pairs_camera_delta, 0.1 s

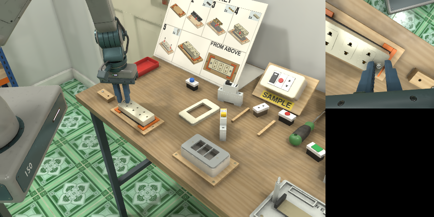R -127 -32 1023, 9 78 62, -97 -6 22, 16. Camera 636, -9 -79 -61

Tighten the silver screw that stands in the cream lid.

position x=+0 y=+1 z=+0 rotation rx=-3.2 ry=-23.0 rz=-18.2
